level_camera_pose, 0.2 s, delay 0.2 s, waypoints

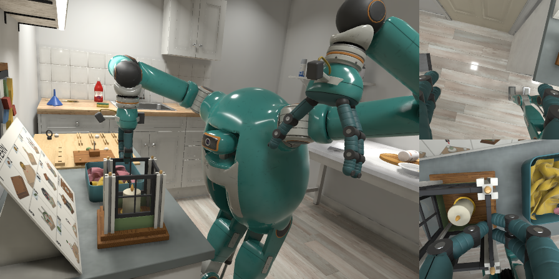R -214 262 779, 0 100 5, -36 -5 93, 0, tips 0 -8 145, 12 9 146, -12 9 146. L 178 113 452, -24 96 -18, -60 0 80, 126, tips 0 75 145, 12 -74 147, -12 -74 147. Base. Camera 451, 2 23 97, 100 -10 0
R447565445500600505464495593000t500500500i500500500m500500500 L545528363476596482440500580126t500500500i500500500m500500500 B500500500

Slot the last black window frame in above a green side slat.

R447566445500600505464495593000t500501500i500499500m500499500 L545528363476595483440499580126
